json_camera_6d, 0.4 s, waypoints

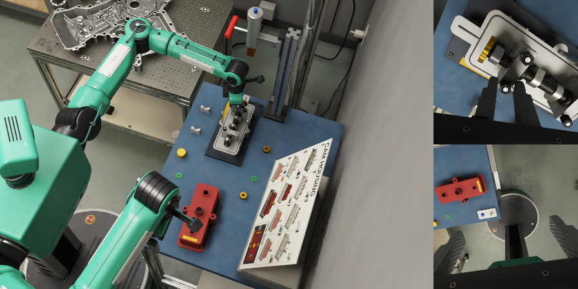R -125 199 1198, -1 48 88, -34 82 -45, 110. L 66 -147 1866, -1 48 88, 4 88 -48, 21. Base. Camera 1672, 1 -48 -88
{"right": {"position": [-0.125, 0.199, 1.198], "rotation": [0.939, 0.307, -0.157, -0.344, 0.822, -0.453], "gripper": 0.110}, "left": {"position": [0.066, -0.147, 1.866], "rotation": [0.999, -0.032, 0.029, 0.042, 0.876, -0.481], "gripper": 0.021}, "base": [0.000, 0.000, 0.000]}

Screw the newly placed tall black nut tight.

{"right": {"position": [-0.125, 0.199, 1.198], "rotation": [0.939, 0.306, -0.158, -0.344, 0.822, -0.453], "gripper": 0.110}, "left": {"position": [0.066, -0.147, 1.866], "rotation": [0.615, -0.688, 0.385, 0.788, 0.542, -0.292], "gripper": 0.021}, "base": [0.000, 0.000, 0.000]}
